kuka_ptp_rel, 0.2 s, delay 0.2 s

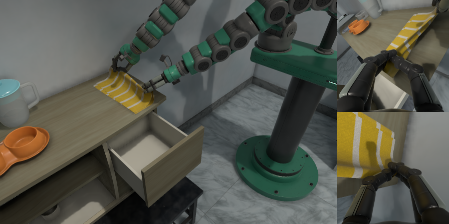R joints 12 17 8 19 103 -11 -74, 747 -625 862, 34 -61 -71, 18 -70 69, 0, tips 0 0 144, 12 -3 145, -12 8 148. L joints -51 21 8 17 8 -4 47, 759 -406 862, 69 -55 -47, -72 -55 -42, 0, tips 0 1 145, 12 1 146, -12 -8 148. Camera 1279 233 1407, -55 -55 -64, -70 72 -2

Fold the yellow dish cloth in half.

R: PTP_REL {A1 1.93, A2 -0.08, A3 -1.48, A4 0.87, A5 -3.50, A6 0.45, A7 5.83}
L: PTP_REL {A1 -0.31, A2 -0.01, A3 -0.10, A4 0.67, A5 0.02, A6 -0.90, A7 0.43}
